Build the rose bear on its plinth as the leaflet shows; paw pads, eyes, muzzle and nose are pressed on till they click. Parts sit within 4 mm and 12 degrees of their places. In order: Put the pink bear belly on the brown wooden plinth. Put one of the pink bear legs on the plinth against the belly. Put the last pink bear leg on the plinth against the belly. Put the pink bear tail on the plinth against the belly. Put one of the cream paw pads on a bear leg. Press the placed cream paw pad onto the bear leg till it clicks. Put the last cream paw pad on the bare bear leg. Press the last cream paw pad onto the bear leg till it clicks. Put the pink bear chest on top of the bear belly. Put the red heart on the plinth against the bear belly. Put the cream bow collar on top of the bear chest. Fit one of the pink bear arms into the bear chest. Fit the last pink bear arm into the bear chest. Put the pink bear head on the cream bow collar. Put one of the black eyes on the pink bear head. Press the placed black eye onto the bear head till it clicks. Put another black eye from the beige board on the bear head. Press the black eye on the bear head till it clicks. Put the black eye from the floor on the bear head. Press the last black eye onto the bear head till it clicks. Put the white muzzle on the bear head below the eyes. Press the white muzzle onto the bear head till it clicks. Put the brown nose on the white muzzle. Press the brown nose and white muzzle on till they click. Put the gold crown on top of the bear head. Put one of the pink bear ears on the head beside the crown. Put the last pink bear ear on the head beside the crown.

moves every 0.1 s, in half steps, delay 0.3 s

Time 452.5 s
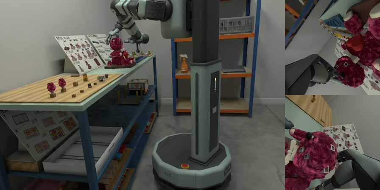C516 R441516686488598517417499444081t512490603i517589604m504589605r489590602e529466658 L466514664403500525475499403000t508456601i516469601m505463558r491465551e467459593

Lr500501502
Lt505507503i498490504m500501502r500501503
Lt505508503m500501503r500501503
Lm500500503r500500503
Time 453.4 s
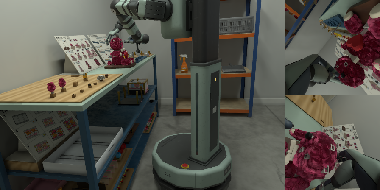C516 R441516686488598517417499444081t512490603i517589604m504589605r489590602e529466658 L466514664403500525475499403000t507458602i516467602m505463561r492466555e467459593

Lt506506503
hold
hold
Lt506504502
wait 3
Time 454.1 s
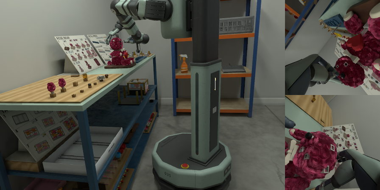C516 R441516686488598517417499444081t512490603i517589604m504589605r489590602e529466658 L466514664403500525475499403000t507460603i516465603m505463562r492466555e467459593

hold
hold
hold
hold
hold
hold
hold
hold
hold
hold
hold
hold
hold
hold
hold
hold
hold
hold
Li499493502
hold
hold
hold
hold
hold
hold
hold
hold
hold
hold
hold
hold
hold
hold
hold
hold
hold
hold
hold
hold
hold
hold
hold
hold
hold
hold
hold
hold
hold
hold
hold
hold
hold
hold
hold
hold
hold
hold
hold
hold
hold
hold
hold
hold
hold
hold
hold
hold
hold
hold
Li499495502
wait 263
R509498494 L498498498
R511498494 L496498499500502500500t506504501i499494502
R514498497 L492498500500504502500t505509501i498490502
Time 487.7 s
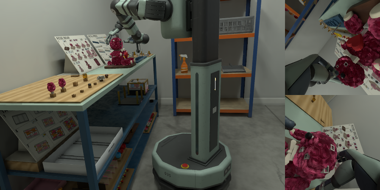C516 R441516686488598517417499444081t512490603i517589604m504589605r489590602e529466658 L466514664403500525475499403000t507461603i515462604m505463562r492466555e467459593

R513496495 L490498500500504502500t505512501i497485502
R511496495 L490498500502504500500t505513501i498484502
R509498496 L490498500502504500500i498488501
R509500494 L494498499500504500500i499496499
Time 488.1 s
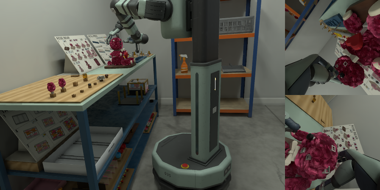C516 R442516686488598517417499444081t512490603i517589604m504589605r489590602e531463660 L465514664403499526474499403000t508461603i515461604m505463562r492466555e467458593

L498498498i500500499
L500498498
hold
hold
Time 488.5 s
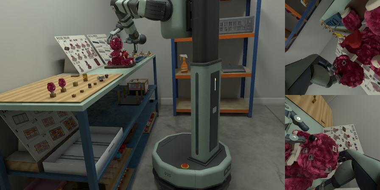C516 R443516686488598517417499444081t512490603i517589604m504589605r489590602e533460663 L463514664404499529471500404006t513474604i513446606m505463562r492466555e467456593

hold
Ri501499500
R507500496
R509500496
R507498496
hold
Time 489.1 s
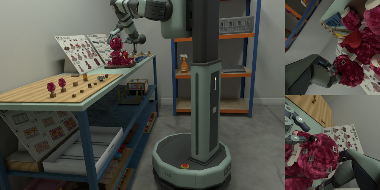C516 R443516685488598517417499444081t512489603i517589604m504589605r489590602e533460663 L462514664404499529471500404006t513474604i513448605m505463562r492466555e467456593

hold
Ri501498501
hold
Ri501497501
Ri501496501
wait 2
